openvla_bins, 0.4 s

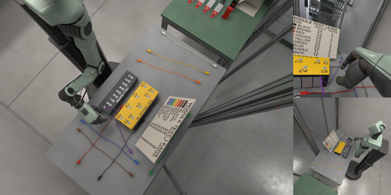R -270 120 1126, 45 24 86, 44 78 -45, 15, tips 20 32 148, 20 80 150, 8 52 89, -13 48 80. Base. Camera 1289, 0 -22 -98

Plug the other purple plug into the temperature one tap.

147 160 125 88 104 94 34 128 128 128 128 128 128 128 128 128 128 128 128 128 128 128
